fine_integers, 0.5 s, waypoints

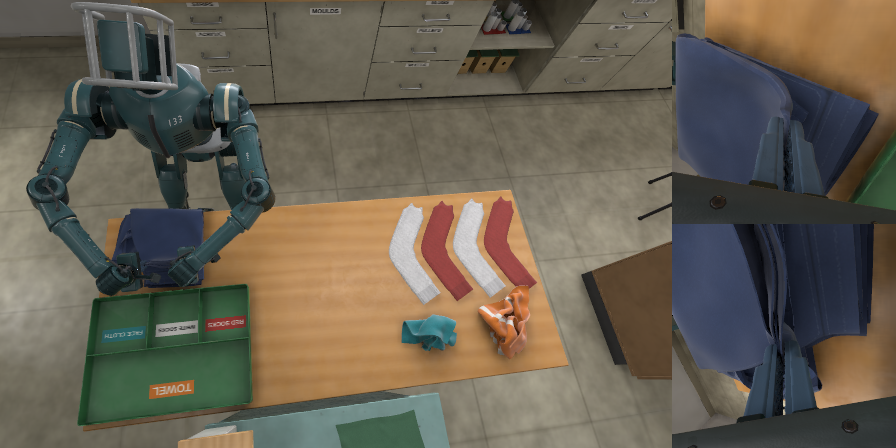R 492 -77 114, -47 -4 -88, 88 8 -47, 4. L 474 77 114, -46 -17 -87, 87 8 -48, 4. Base. Camera 850 442 1323, -38 9 -92, 4 100 8
49219,-7715,11449,-18656,-20394,5149,423,47390,7681,11377,-18739,-21154,6531,373,0,0,0

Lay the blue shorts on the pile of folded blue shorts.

50641,-7169,8049,-18060,-19991,5891,0,48804,8028,7777,-18157,-20813,7239,533,7,2,1
